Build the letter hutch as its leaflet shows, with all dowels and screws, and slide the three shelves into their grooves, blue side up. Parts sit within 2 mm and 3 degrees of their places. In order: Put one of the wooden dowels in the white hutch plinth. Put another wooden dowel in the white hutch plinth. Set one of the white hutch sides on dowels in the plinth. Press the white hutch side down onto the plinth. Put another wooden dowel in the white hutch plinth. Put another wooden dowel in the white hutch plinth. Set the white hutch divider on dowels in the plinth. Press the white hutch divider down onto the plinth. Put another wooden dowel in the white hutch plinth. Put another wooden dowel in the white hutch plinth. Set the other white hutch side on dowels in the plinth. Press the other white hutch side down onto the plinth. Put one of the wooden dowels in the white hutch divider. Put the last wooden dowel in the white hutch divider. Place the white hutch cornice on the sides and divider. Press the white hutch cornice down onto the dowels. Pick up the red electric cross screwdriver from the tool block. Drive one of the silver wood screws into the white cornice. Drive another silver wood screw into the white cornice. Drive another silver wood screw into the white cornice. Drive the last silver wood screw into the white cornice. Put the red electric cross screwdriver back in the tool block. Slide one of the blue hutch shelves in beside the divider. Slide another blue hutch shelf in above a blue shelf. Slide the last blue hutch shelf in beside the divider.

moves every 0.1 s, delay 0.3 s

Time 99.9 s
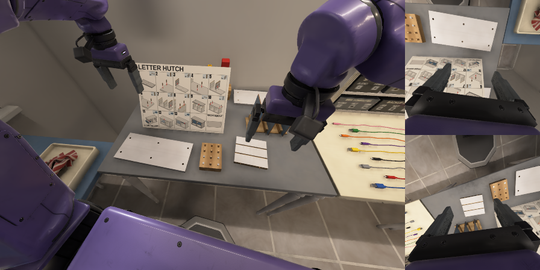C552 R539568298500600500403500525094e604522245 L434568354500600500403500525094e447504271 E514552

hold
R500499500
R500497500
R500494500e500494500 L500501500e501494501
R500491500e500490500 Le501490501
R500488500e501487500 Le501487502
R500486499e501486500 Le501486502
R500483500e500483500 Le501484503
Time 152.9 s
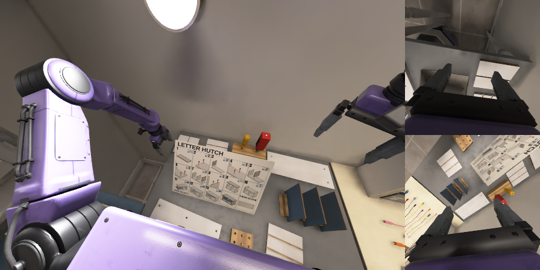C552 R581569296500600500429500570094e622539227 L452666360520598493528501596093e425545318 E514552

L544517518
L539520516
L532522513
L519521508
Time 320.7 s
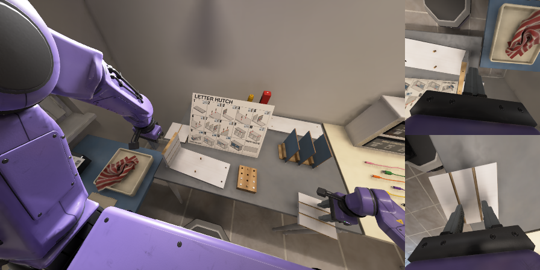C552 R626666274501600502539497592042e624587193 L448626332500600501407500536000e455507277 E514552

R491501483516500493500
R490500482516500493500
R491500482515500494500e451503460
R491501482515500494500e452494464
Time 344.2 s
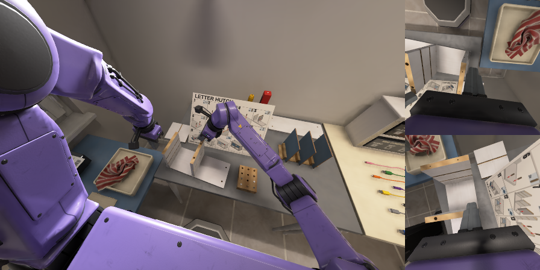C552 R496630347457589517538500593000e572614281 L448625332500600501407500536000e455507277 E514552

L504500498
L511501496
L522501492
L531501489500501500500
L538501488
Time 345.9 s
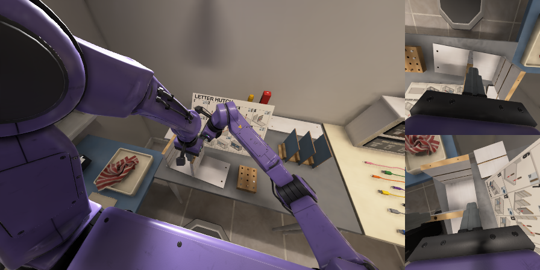C552 R496631347457589517538500593000e572614281 L487631320500600500407500537000e462509276 E514552

L500500500
hold
hold
R499502500
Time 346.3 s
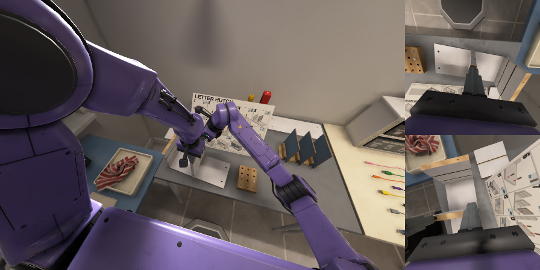C552 R496631347457589517538500593000e572614281 L488632320500600500407500537000e462509277 E514552

R498503500
hold
hold
hold
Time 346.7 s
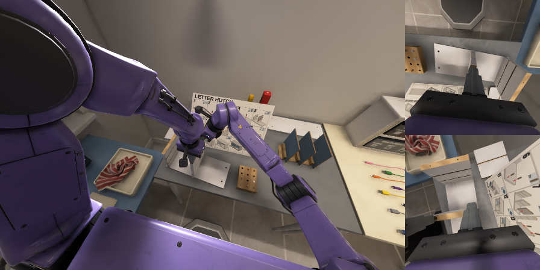C552 R496631347457589517538500593000e572614281 L488632320500600500407500537000e462509277 E514552

hold
R500501500
R500502500
R500503500
R500503500
R500500500
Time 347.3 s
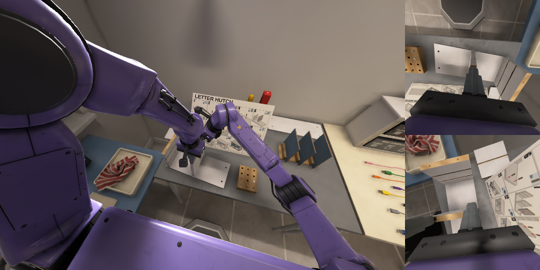C552 R495632347457589517538500593000e572615281 L488632320500600500407500537000e462509277 E514552

hold
hold
hold
hold
hold
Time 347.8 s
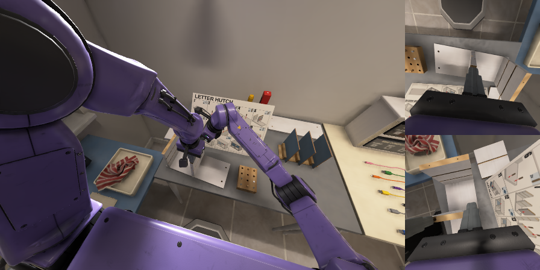C552 R495632347457589517538500593000e572615281 L488632320500600500407500537000e462509277 E514552

hold
L500501500
hold
L500502500
L500503500
L500503500
L500503500
L500503500
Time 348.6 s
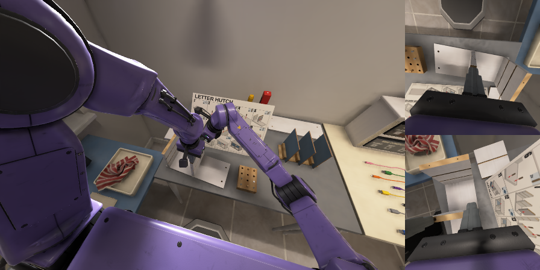C552 R495632347457589517538500593000e572614281 L488632320500600500407500537000e462510278 E514552

L500503500
L500500500
hold
hold
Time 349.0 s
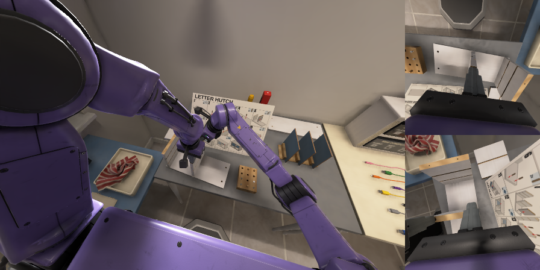C552 R495632347457589517538500593000e572615281 L488633320500600500407500537000e463510278 E514552

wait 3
R500501500 L500501500
hold
R500502500 L500502500
R499502501 L500503500
R499503501
L500504500
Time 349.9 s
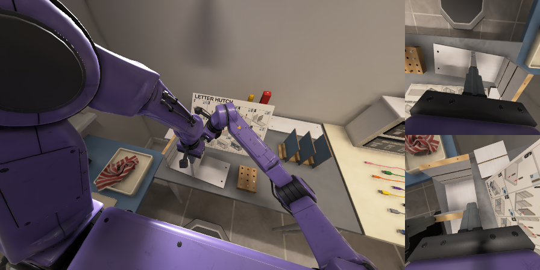C552 R495632347457589518538500593000e572615281 L488633320500600500407500537000e463510278 E514552

R499504501 L500505500
R499505501
L500506500
hold
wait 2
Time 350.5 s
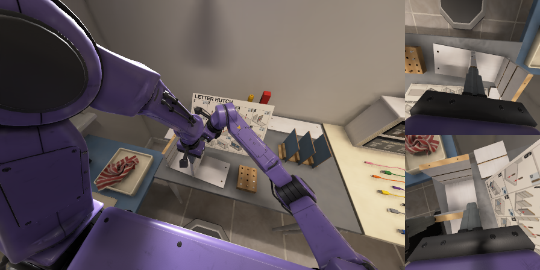C552 R495632348457589518538499593000e572615281 L488633320500600500407500537000e463510279 E514552

hold
hold
R498506501
R498507501 L500507501
hold
R498508501 L500508501
hold
R498509501 L500509501
R498509500
L500509501
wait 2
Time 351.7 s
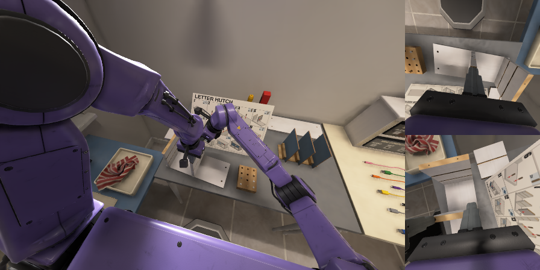C552 R495632348457589518538499593000e572615282 L488634321500600500407500537000e463510280 E514552

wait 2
R498509501 L500509501
R498510501 L500510500
R498511501
R498511502 L500511500
R498512502
L499511500
R498512502 L499512500
hold
R498512502
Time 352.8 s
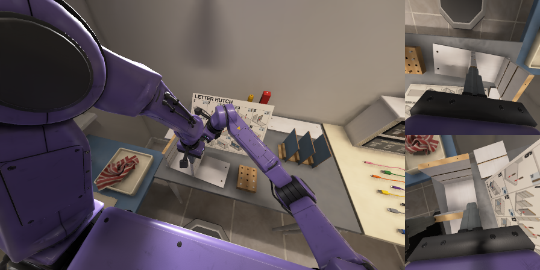C552 R495633348457588519538499593000e572615282 L488634321500600501407500537000e463511280 E514552

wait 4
R498512502 L499512501
R498513502
L499513501
R498514502
L499513501
R498515503 L498513501
R497515503 L498514501
R497516503
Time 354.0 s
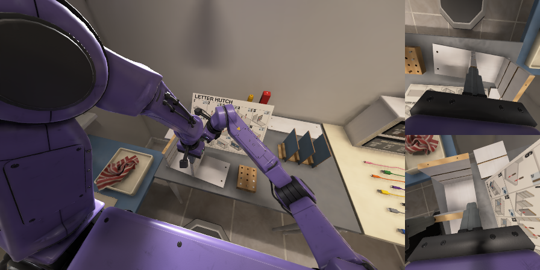C552 R495633349457588519538499593000e572615282 L488635321500600501407500537000e463511281 E514552

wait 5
L499514501
hold
R498516503 L499515501
hold
R498517503
L499515502
L498516502
hold
hold
hold
hold
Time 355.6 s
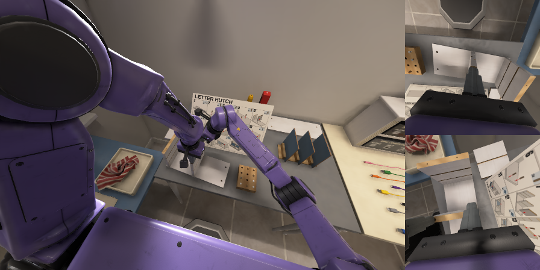C552 R495634349457588519538498593000e572616282 L488635322500600501407500537000e463511283 E514552

hold
hold
R498517503 L498516502
hold
R498518504
L498517502
R498518504
R498518504
R498519504
hold
hold
R498519504
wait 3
L498517502
hold
R498520504
hold
hold
R498520504 L498517502
hold
R498521504
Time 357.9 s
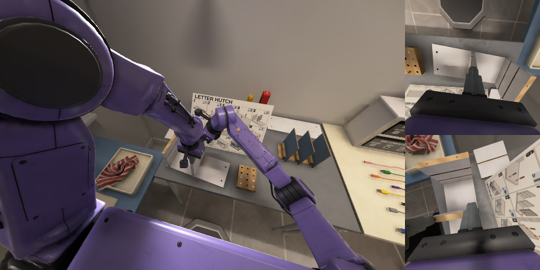C552 R495634349457588519538498593000e571616282 L488636322500600501407500537000e464512283 E514552

hold
hold
hold
hold
hold
L498517502
hold
hold
R498521504 L498518503
hold
R498522505
L497518503
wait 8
L498519502
R498523505
hold
hold
hold
L497519503
R498524505
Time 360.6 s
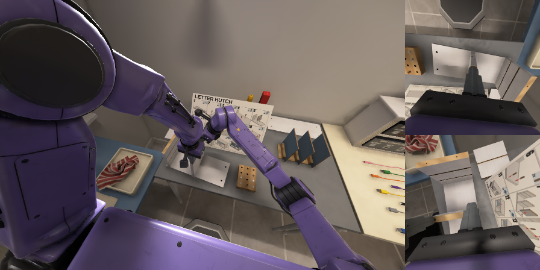C552 R495634350456588520538498593000e571616282 L488636322500600501407500537000e464512284 E514552

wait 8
R499522505 L497517503
R499519504 L497515503
R499517504 L497513503
R500515504 L497511502
R500513504 L497509502
R500511504 L497506503
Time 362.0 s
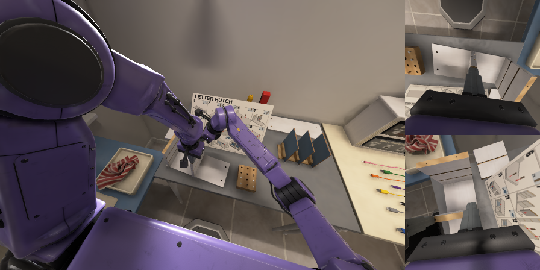C552 R495634350456588519537498593000e571616282 L488636322501600500407500537000e463512284 E514552

R501509504 L497504503
R501507503 L498502503
hold
R501507503 L498502502
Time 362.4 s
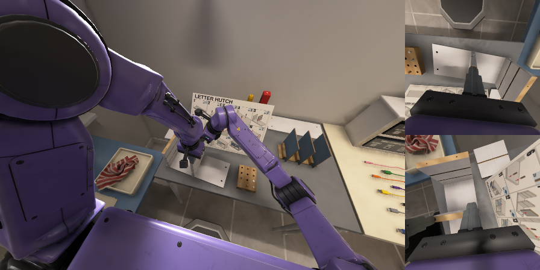C552 R495634348456588518537500593000e572615281 L488636321501600500407501537000e463511282 E514552

hold
hold
hold
hold
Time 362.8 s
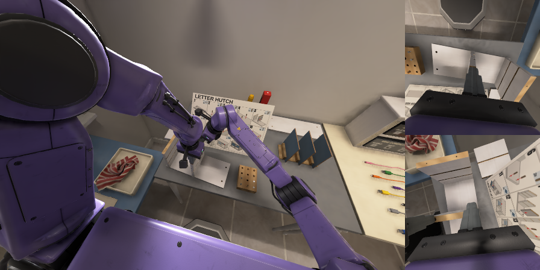C552 R495634348457588517537500593000e572615281 L487636321501600500407501537000e463511281 E514552

hold
L501503503
L501504504
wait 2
R501506503
R503502503 L500502504
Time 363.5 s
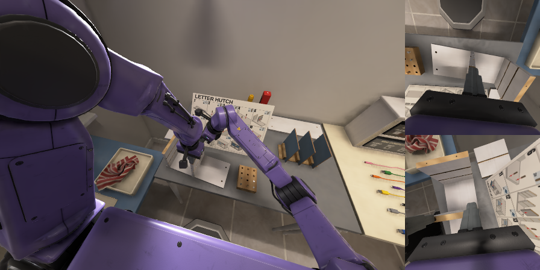C552 R496634348457588518537500593000e572615281 L487636321500600500407500537000e464511282 E514552

R506498502499500499514 L499500504
R513491499499500498506 L498495503
R521486494499500496500e514493501 L496490501
R532489488498500493503 L493484499
R539497484496499490511 L490481499
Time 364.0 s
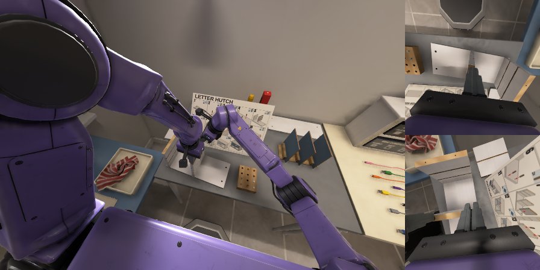C552 R497633347458589517537500593005e574614280 L487635321500600500407500537000e463511280 E514552

R543502484495499488500 L485484503
R543504484495499488505 L481489507
R543506484495499488500 L477494509
R543508483495499488500e526489492 L476496509
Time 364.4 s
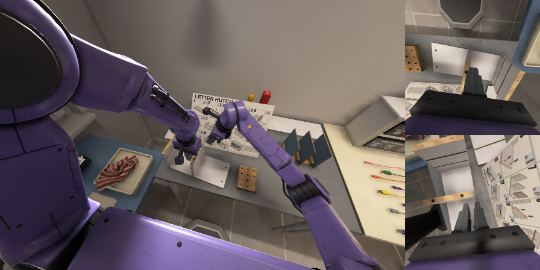C552 R509631344466593514537499593013e580612280 L484629322501600500407501537000e460508278 E514552

R540514484495498490500 L474497509
R536522486496497491500 L474497510
R533528487497497492500 L474497510
R532530488497497493500 L474497510
